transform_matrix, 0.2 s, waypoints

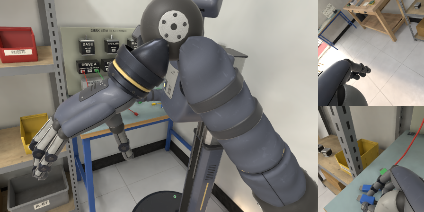R 426 -311 40, 52 42 -74, 62 -78 0, 3, tips 17 35 123, 16 60 123, 7 45 62, -10 43 56, -22 42 51. L 390 470 442, 0 0 -100, -100 0 0, 96, tips 15 12 123, 21 -106 124, 4 -106 125, -13 -107 122, -28 -104 102. Base. Camera 360 731 666, -24 -86 -46, -97 22 9
right matrix: 0.582 0.622 0.524 0.426 0.462 -0.783 0.417 -0.311 0.670 -0.001 -0.743 0.040; gripper: 0.003; thumb: 0.017 0.035 0.123; index: 0.016 0.060 0.123; middle: 0.007 0.045 0.062; ring: -0.010 0.043 0.056; little: -0.022 0.042 0.051
left matrix: 0.000 -1.000 -0.001 0.390 -1.000 0.000 0.000 0.470 0.000 0.001 -1.000 0.442; gripper: 0.096; thumb: 0.015 0.012 0.123; index: 0.021 -0.106 0.124; middle: 0.004 -0.106 0.125; ring: -0.013 -0.107 0.122; little: -0.028 -0.104 0.102
base: 0.000 0.000 0.000

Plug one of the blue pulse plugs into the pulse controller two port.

right matrix: 0.644 0.500 0.580 0.394 0.371 -0.866 0.335 -0.337 0.670 -0.001 -0.743 0.056; gripper: 0.000; thumb: 0.017 0.050 0.118; index: 0.019 0.044 0.118; middle: 0.007 0.046 0.061; ring: -0.010 0.044 0.054; little: -0.022 0.043 0.050
left matrix: 0.000 -1.000 0.000 0.389 -1.000 0.000 -0.001 0.470 0.001 0.000 -1.000 0.442
